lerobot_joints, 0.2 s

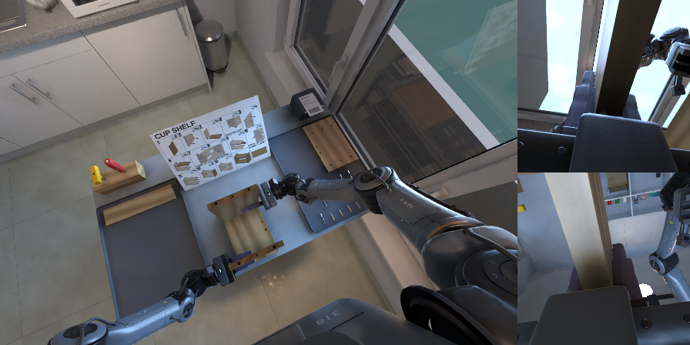R joints 35 23 -108 47 33 60 -123, 374 -30 128, 0 100 -5, -100 0 0, 20. L joints 28 30 -123 69 44 48 -134, 197 15 130, 0 -100 2, 100 0 0, 20. Torso joints 660. Base. Camera 208 -21 965, 30 -13 -94, -40 -92 0
{"right_j1.pos": 34.5, "right_j2.pos": 23.3, "right_j3.pos": -108.3, "right_j4.pos": 47.5, "right_j5.pos": 32.6, "right_j6.pos": 60.4, "right_j7.pos": -123.2, "right_grip.pos": 21, "left_j1.pos": 28.4, "left_j2.pos": 30.3, "left_j3.pos": -122.7, "left_j4.pos": 68.9, "left_j5.pos": 44.1, "left_j6.pos": 47.7, "left_j7.pos": -134.3, "left_grip.pos": 22, "t1.pos": 660.2, "forward.pos": 0.0, "left.pos": 0.0, "turn_left.pos": 0.0}

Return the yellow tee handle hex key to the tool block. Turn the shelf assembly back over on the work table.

{"right_j1.pos": 34.5, "right_j2.pos": 22.5, "right_j3.pos": -108.7, "right_j4.pos": 46.1, "right_j5.pos": 32.2, "right_j6.pos": 60.8, "right_j7.pos": -123.5, "right_grip.pos": 0, "left_j1.pos": 28.2, "left_j2.pos": 30.0, "left_j3.pos": -122.5, "left_j4.pos": 68.0, "left_j5.pos": 43.9, "left_j6.pos": 47.4, "left_j7.pos": -134.1, "left_grip.pos": 0, "t1.pos": 660.7, "forward.pos": -0.2, "left.pos": -0.1, "turn_left.pos": 0.0}
